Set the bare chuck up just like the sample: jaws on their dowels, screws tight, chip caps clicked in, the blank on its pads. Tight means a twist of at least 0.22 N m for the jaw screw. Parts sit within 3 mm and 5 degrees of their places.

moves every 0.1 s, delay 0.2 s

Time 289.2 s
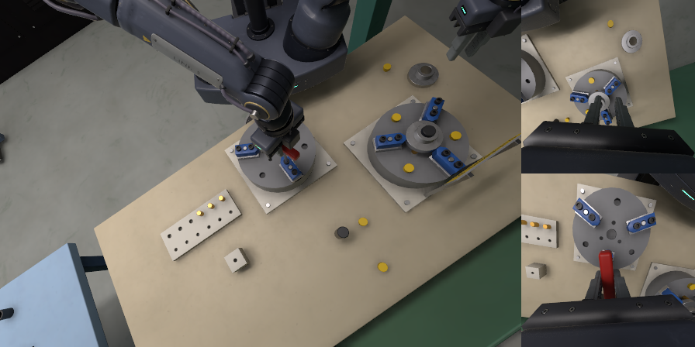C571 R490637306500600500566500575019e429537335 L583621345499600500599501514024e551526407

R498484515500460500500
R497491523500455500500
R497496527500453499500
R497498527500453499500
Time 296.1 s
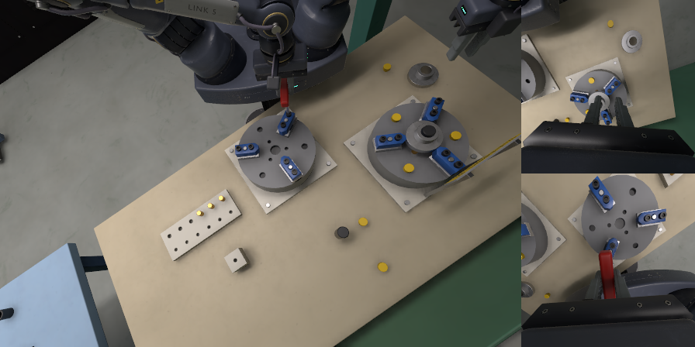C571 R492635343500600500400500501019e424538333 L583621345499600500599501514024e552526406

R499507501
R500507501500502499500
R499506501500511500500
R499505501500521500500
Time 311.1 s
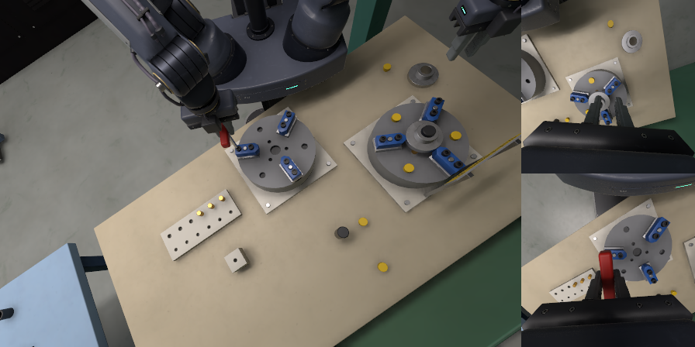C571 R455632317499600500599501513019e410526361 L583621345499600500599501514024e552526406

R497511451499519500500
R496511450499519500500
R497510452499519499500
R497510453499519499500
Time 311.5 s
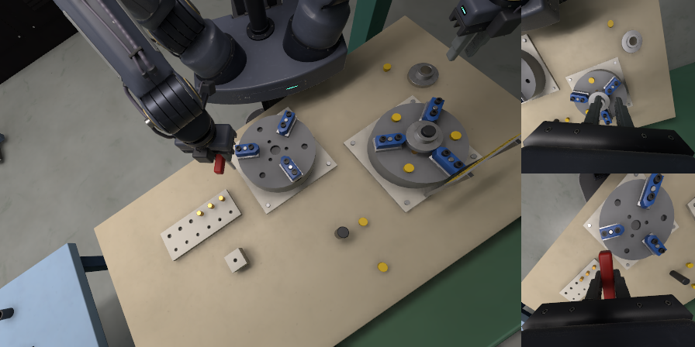C571 R454634296499600500599501483019e418531346 L583621344500600500599500514024e552526406

R496510452499519500500
R496510452499519500500
R497510451499519500500
R496510451500519500500
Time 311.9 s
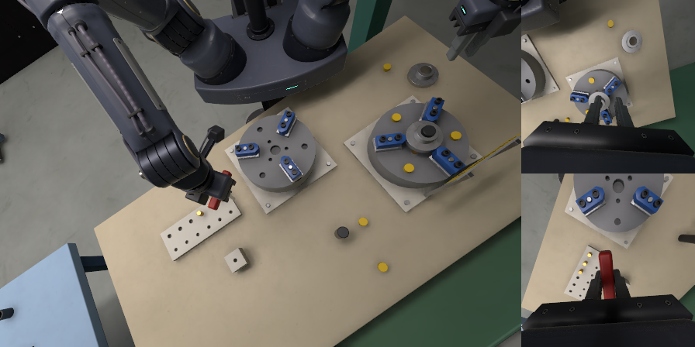C571 R452638275499600500590501457019e424538333 L583621345500600500599500514024e551526407

R497510452500519499500
R497510452499519499500
R497512453499519500500
R497517462500518500500
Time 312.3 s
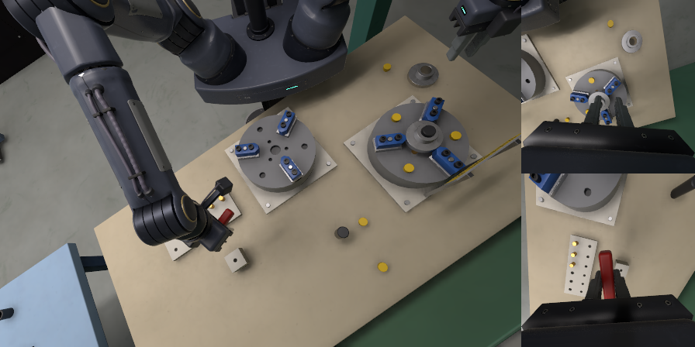C571 R451643254500600501575500434019e430551319 L583621345500600500599500514024e551526407

R498523473500515500500
R498523485499509500500
R499518495499504500500
R499509500
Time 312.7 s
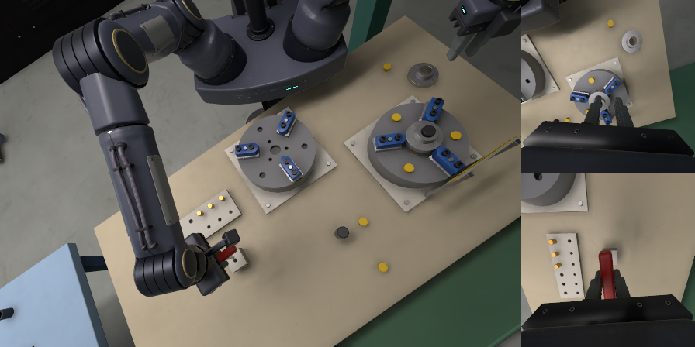C571 R451651239500600501557501418019e434565310 L583621345500600500599500514024e551526407

hold
hold
hold
R500500501
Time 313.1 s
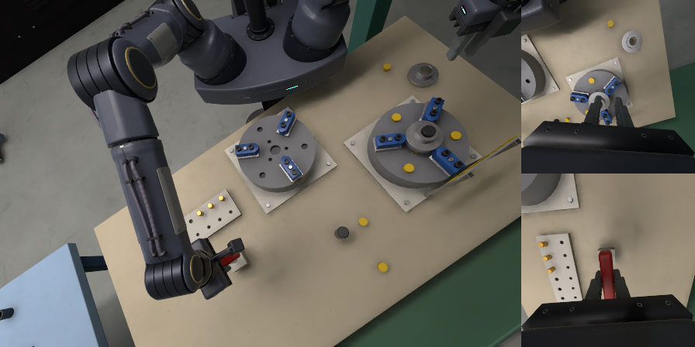C571 R450655239500600500556500417019e434566309 L583621345499600500599501514024e551526407

R499500501
R499502501
R499503501
R499504501
R499504501
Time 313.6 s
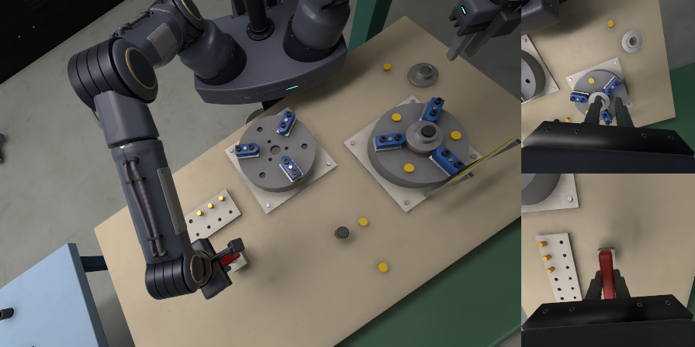C571 R450656239500600500556500417019e434566309 L583621345499600500599501514024e551526407

R499505501
R499507502
R499499501
hold
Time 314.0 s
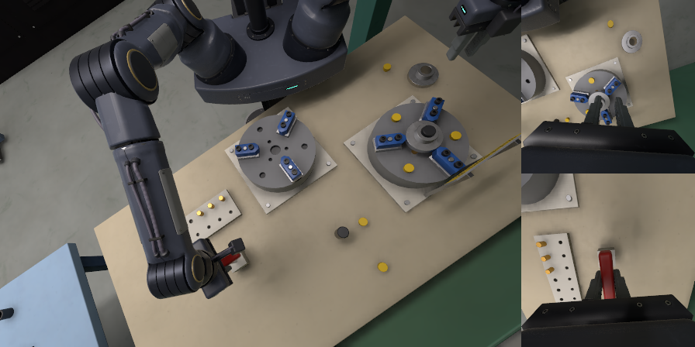C571 R450656239500600500556500417019e434567309 L583621345499600500599501514024e551526407

hold
hold
hold
hold
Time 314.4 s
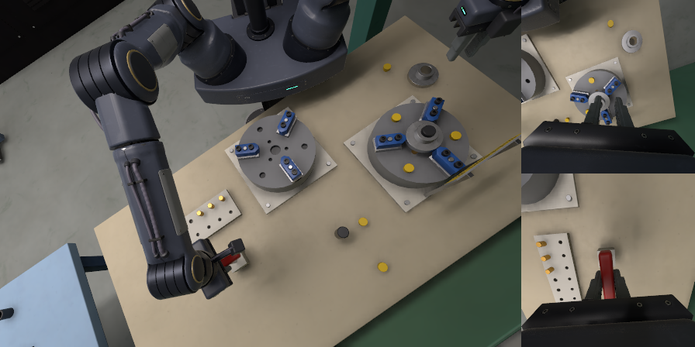C571 R450656239500600500556500417019e434567309 L583621345500600500599501514024e551526407

hold
R500498501
hold
R499497501
R498499501
R498502501
R499504501
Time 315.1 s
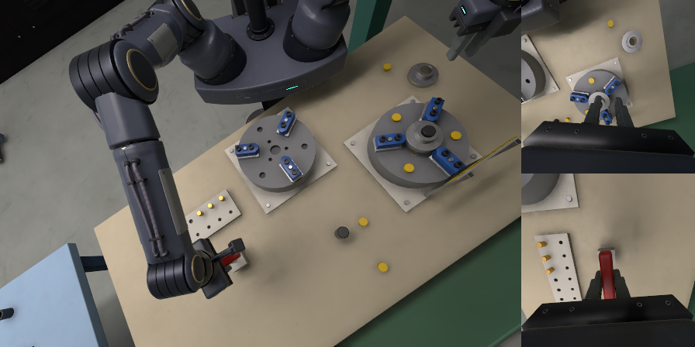C571 R450656239500600500556500417019e434566309 L583621345499600500599501514024e551526407

R500505501
R500507501
R499499501
hold
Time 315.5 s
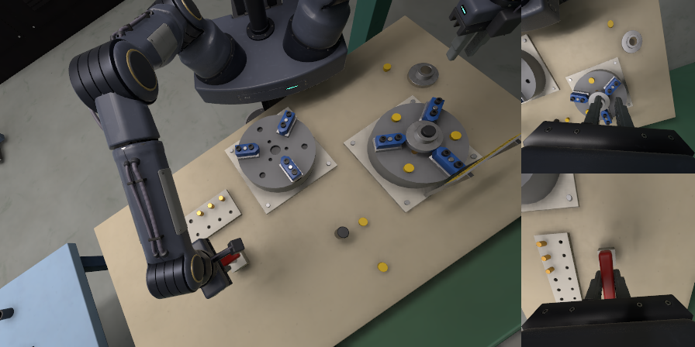C571 R450656239500600500556500417019e434567309 L583621345499600500599501514024e551526407

hold
hold
hold
hold
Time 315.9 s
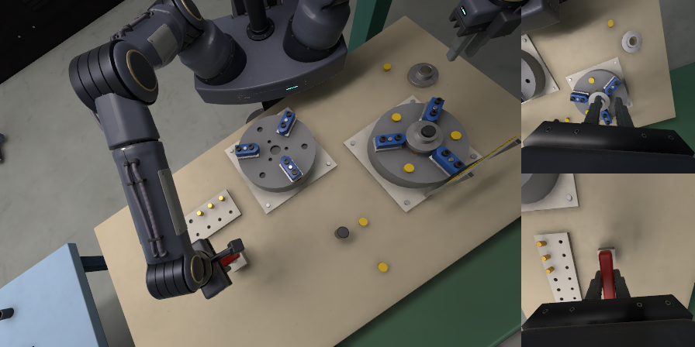C571 R450656239500600500556500417019e434566309 L583621345500600500599501514024e551526407

R500499501
R500498501
R500497502
R502497502
R503499503
R502502502
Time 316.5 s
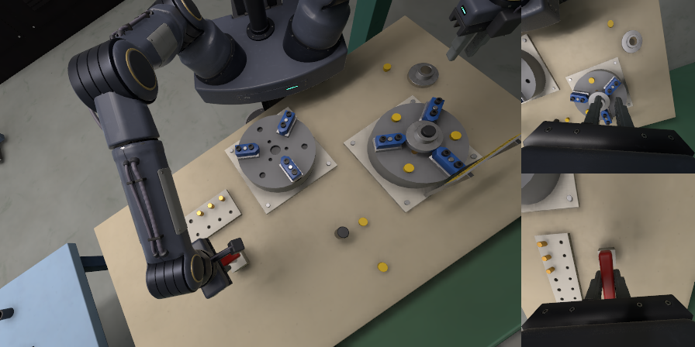C571 R450656239500600500556500417019e434566309 L583621345500600500599501514024e551526407

R500504501
R499505501
R499507501
R499499501
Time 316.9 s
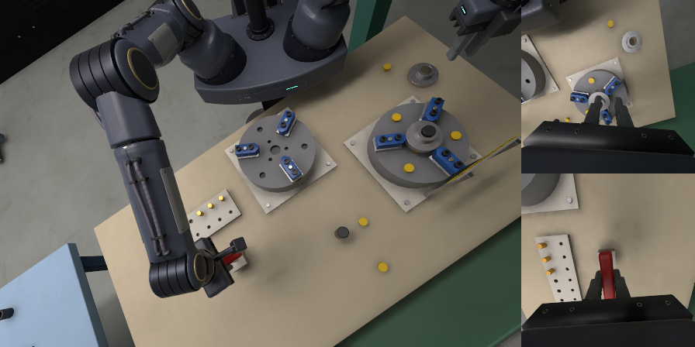C571 R451656239500600500556500417019e435566309 L583621345499600500599501514024e551526407

hold
hold
hold
hold
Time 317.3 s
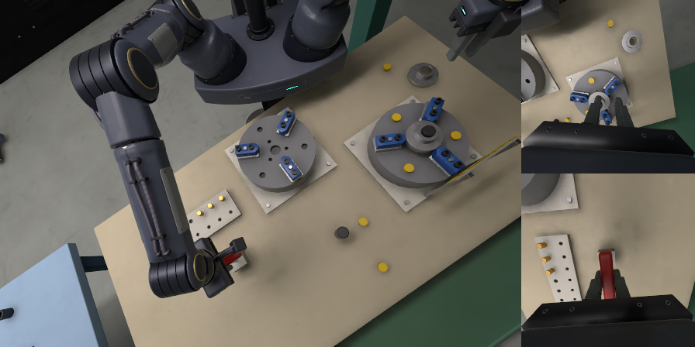C571 R451656239500600500556500417019e435566309 L583621344499600500599501514024e551526407

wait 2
R500498501
R499497500
R499497499
R498500498
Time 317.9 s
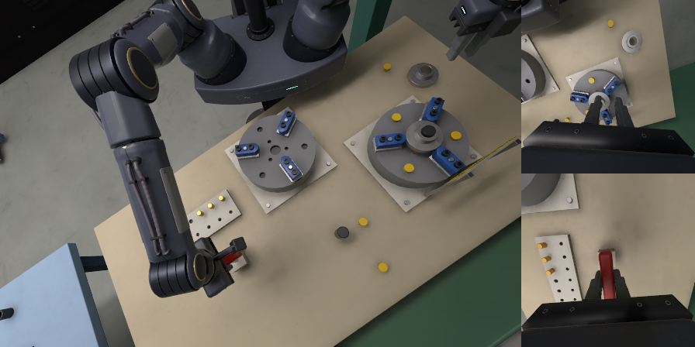C571 R451656239500600500556500417019e435566309 L583621345499600500599501514024e551526407

R499503499
R499504500
R500505501
R500508501
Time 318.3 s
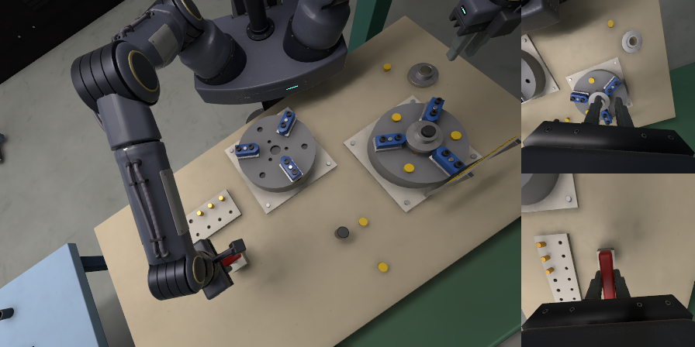C571 R451656239500600500556500417019e435567309 L583621345500600500599501514024e551526407

R499499501
R499499501
hold
hold
